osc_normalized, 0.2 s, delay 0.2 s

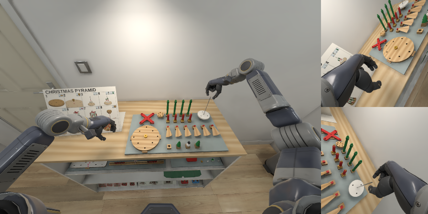R 657 -307 224, 0 0 -100, 82 57 0, 15, tips 15 25 124, 15 67 126, 6 44 74, -10 40 66, -21 39 60. L 425 265 152, 0 0 -100, -90 43 0, 40, tips 15 -19 124, 24 -74 125, 6 -74 125, -10 -40 66, -21 -39 59. Base. Camera 117 1 613, 74 1 -67, 1 -100 0

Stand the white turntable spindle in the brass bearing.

[-0.005, -0.004, -0.051, 0.000, 0.000, 0.000, 0.68, 0.000, 0.000, 0.000, 0.000, 0.000, 0.000, 0.000, 0.000, 0.000, 0.000, 0.000, 0.000, 0.000, 0.000, 0.000, 0.000, 0.000, 0.000, 0.000, 0.000, 0.000, 0.16, 0.000, 0.000, 0.000, 0.000, 0.000, 0.000, 0.000, 0.000, 0.000, 0.000, 0.000, 0.000, 0.000, 0.000, 0.000, 0.000, 0.000, 0.000]
